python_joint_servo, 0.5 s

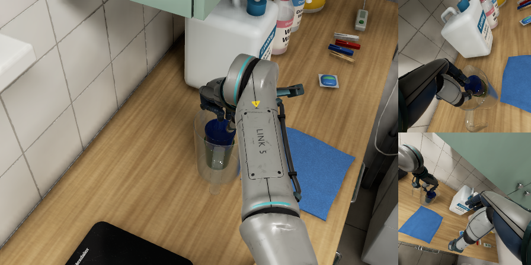R joints 170 34 50 86 -22 -95 60, 480 -138 431, 0 0 -100, 99 12 0, 93, tips 15 -10 122, 21 103 119, 4 105 123, -13 105 119, -28 101 98. L joints 112 35 79 81 -64 -69 37, 649 67 166, 0 0 -100, -87 49 0, 17, tips 15 -31 122, 23 -63 123, 6 -63 123, -8 -30 70, -17 -31 63. Torso joints 780. Camera 285 568 812, 44 -50 -74, -73 -68 3
right.servo_j([2.960, 0.590, 0.881, 1.504, -0.392, -1.664, 1.052])
right.gripper.move(0.093)
right.move_thumb(0.015, -0.010, 0.122)
right.move_index(0.021, 0.103, 0.119)
right.move_middle(0.004, 0.105, 0.123)
right.move_ring(-0.013, 0.105, 0.119)
right.move_little(-0.028, 0.101, 0.098)
left.servo_j([1.951, 0.605, 1.380, 1.406, -1.122, -1.212, 0.650])
left.gripper.move(0.017)
left.move_thumb(0.015, -0.031, 0.122)
left.move_index(0.023, -0.063, 0.123)
left.move_middle(0.006, -0.063, 0.123)
left.move_ring(-0.008, -0.030, 0.070)
left.move_little(-0.017, -0.031, 0.063)
torso.move(0.780)

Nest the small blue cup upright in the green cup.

right.servo_j([2.959, 0.590, 0.881, 1.501, -0.391, -1.666, 1.050])
left.servo_j([2.103, 0.884, 1.382, 1.824, -1.191, -1.196, 0.828])
left.gripper.move(0.093)
left.move_thumb(0.015, 0.010, 0.122)
left.move_index(0.024, -0.103, 0.119)
left.move_middle(0.006, -0.105, 0.123)
left.move_ring(-0.009, -0.032, 0.077)
left.move_little(-0.017, -0.032, 0.069)
